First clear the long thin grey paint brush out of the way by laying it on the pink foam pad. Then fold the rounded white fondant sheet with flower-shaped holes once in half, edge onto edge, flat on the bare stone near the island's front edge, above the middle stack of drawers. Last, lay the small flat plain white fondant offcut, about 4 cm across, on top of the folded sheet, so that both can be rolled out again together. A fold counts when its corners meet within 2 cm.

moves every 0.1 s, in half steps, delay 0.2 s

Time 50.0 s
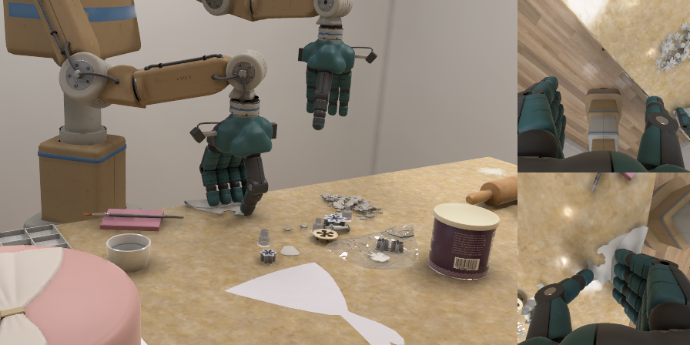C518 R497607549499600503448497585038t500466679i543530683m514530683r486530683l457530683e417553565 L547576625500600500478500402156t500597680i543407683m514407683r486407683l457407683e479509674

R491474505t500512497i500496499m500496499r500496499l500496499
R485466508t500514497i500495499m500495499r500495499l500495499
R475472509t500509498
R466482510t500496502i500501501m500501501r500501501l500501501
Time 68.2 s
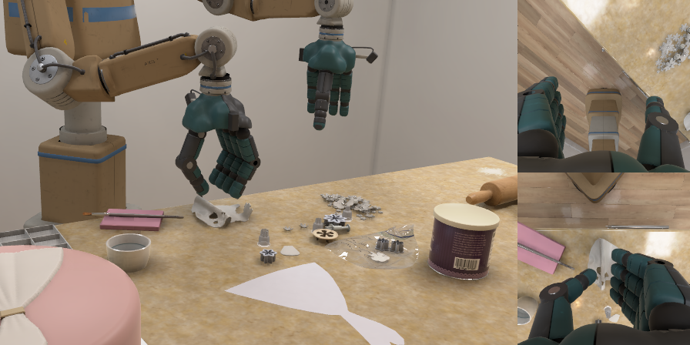C518 R486597540500600501585499552025t500474680i543524684m514524684r486524684l457524684e406551554 L548576626500600500478500402156t500597680i543407683m514407683r486407683l457407683e479509674

hold
hold
R498502502t500498500i500501500m500501500r500501500l500501500
R496508499500498498500
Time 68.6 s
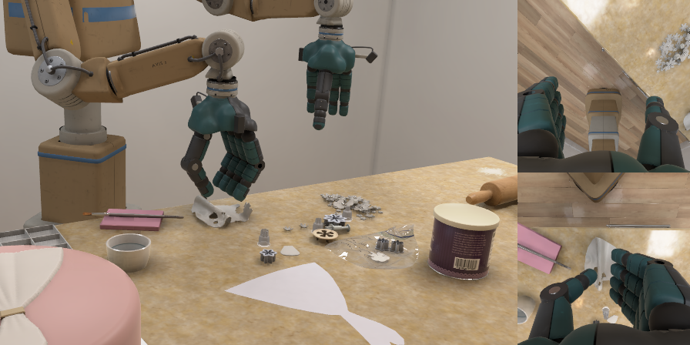C518 R487597540500600500585500552025t500473680i543524683m514524683r486524683l457524683e407551555 L547575625500600500478500402156t500597680i543407683m514407683r486407683l457407683e479509675

R492516499502498496500t500499500
R490520499
R492522501
R496520503500500498500
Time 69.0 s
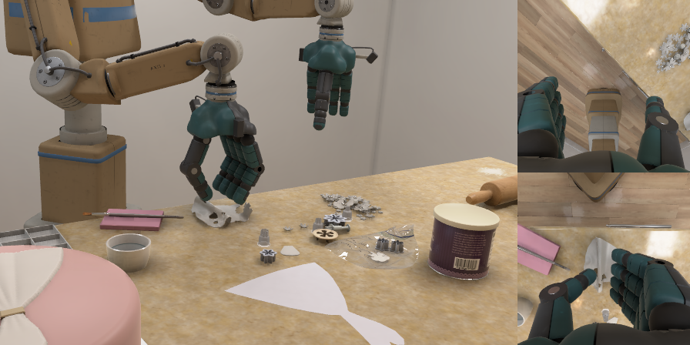C518 R486600540501600501585498553027t500472680i543525684m514525684r486525684l457525684e404552555 L547575625500600500478500402156t500597680i543407683m514407683r486407683l457407683e479509674

R499514504 L491496509
R500506502
R498500502
hold
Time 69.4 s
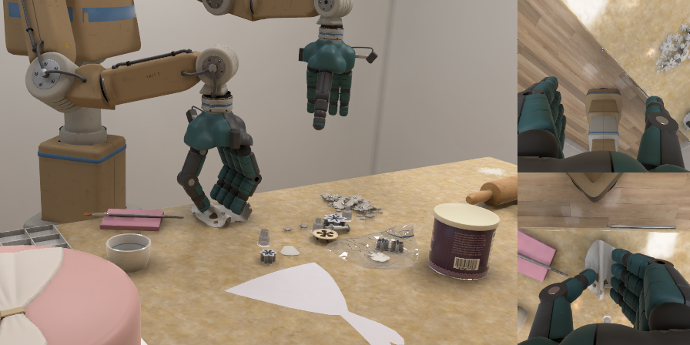C518 R486605540502600502585498553027t500472680i543525684m514525684r486525684l457525684e404553556 L547575625500600500478500402156t500597680i543407683m514407683r486407683l457407683e479509675

R498496502
hold
hold
R498498504
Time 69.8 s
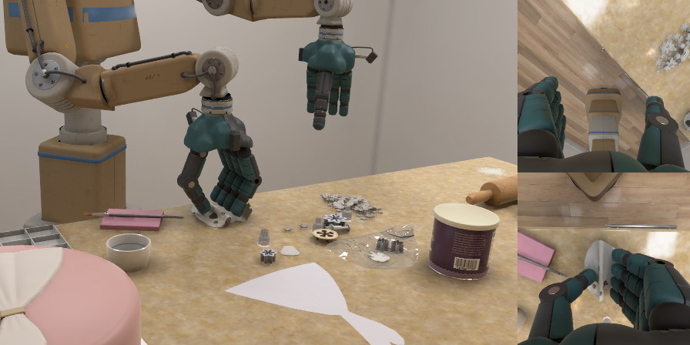C518 R486605539502600502585497553027t500472680i543525684m514525684r486525684l457525684e403553556 L547575626500600500478500402156t500597680i543407683m514407683r486407683l457407683e479509675

R498500504
R498502504
R498502502
R498504502
R498504504
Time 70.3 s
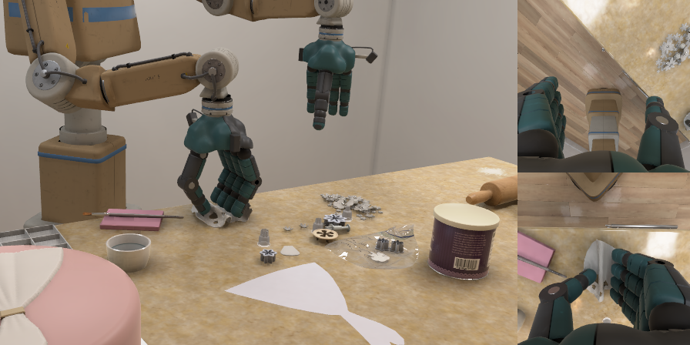C518 R486606539502600502585497553027t500472680i543525684m514525684r486525684l457525684e403553556 L547576626500600500478500402156t500597680i543407683m514407683r486407683l457407683e479509675

R498504504
R498496504
hold
hold
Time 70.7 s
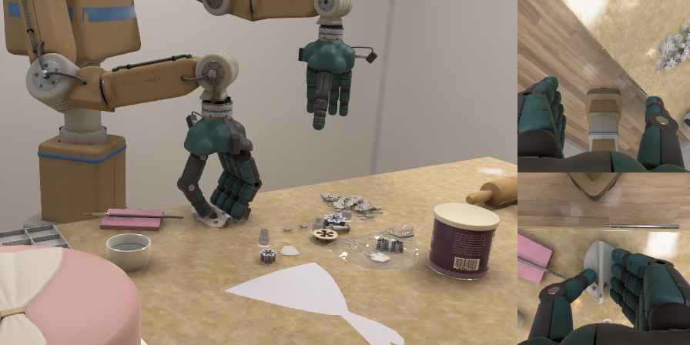C518 R486607539502600501585498553026t500473680i543525684m514525684r486525684l457525684e403554557 L547575626500600500478500402156t500597680i543407683m514407683r486407683l457407683e479509675

hold
hold
R498496502
hold
R498498502t500499501
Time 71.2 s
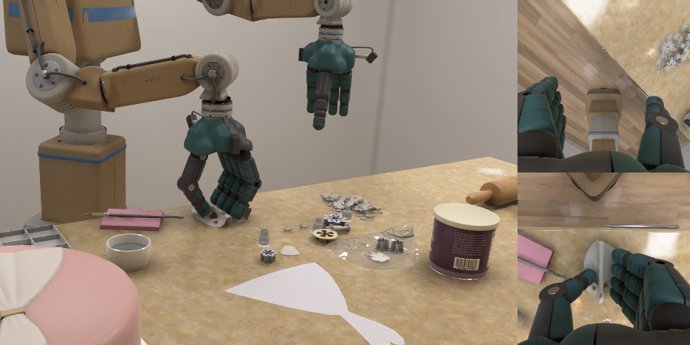C518 R486607539502600501585497553026t500472680i543525684m514525684r486525684l457525684e403554556 L547575626500600500478500402156t500597680i543407683m514407683r486407683l457407683e479509675

R499500504498502500500t500496501i500503500m500503500r500503500l500503500
Rt500495501
R501500504t500494501i500504500m500504500r500504500l500504500
R503502504t500492500i500504500m500504500r500504500l500504500
R503502506
